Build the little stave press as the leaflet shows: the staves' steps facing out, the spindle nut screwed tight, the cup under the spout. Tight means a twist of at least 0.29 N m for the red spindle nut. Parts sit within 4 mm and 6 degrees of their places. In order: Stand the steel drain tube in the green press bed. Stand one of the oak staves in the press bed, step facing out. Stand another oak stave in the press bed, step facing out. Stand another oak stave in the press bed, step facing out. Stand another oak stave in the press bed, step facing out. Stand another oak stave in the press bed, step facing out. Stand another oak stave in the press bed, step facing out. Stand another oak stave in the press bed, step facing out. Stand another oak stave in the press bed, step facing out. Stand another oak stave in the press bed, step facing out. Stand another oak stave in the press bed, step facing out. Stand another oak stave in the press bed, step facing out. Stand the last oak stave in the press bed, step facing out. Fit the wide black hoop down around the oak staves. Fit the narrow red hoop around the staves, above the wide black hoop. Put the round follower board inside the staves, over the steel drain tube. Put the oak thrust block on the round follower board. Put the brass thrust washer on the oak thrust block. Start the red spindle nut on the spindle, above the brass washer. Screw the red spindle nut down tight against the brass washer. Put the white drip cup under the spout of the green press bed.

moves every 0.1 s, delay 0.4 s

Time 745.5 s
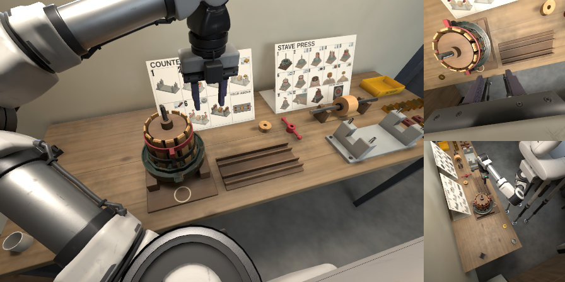C550 R497566340499600501596501526048e424529289

B481465499
B483470499
B485475500
B489480500
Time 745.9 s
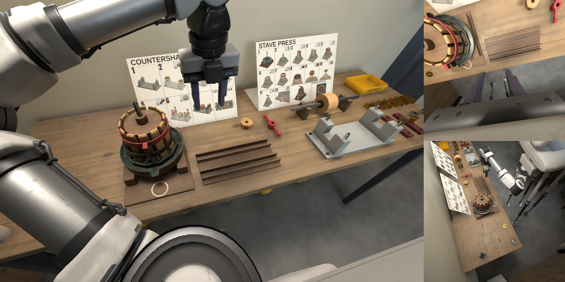C550 R497566340499600501596501526048e424529289

B492485500
B496491500
hold
hold
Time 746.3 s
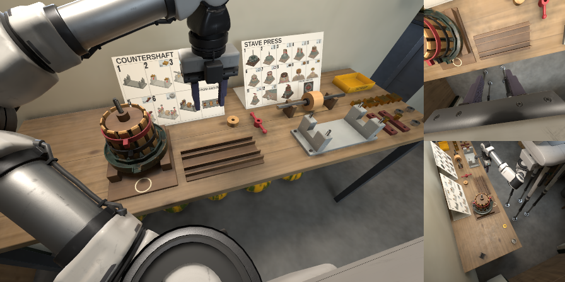C550 R497566340499600501596501526048e425529289

hold
hold
hold
R503505510500500500526
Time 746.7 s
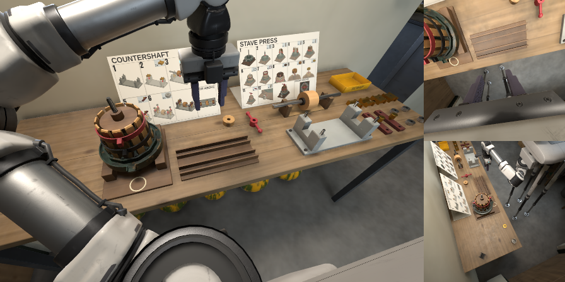C550 R497566340499600501596501526048e426529289

R507512522e507513524
R512525534e510524537
R515537541e514525539
R517544545
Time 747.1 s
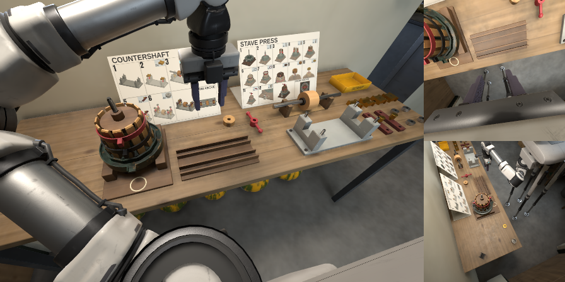C550 R497566340499600501596501526048e426529289

R517546546
R516547546
R516547545
R516547545
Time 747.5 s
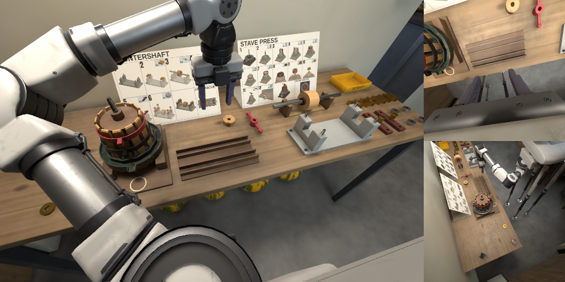C550 R502577355499600500596501526068e430537301

R516547546501500500500
R516547546
R516547545
R515547543
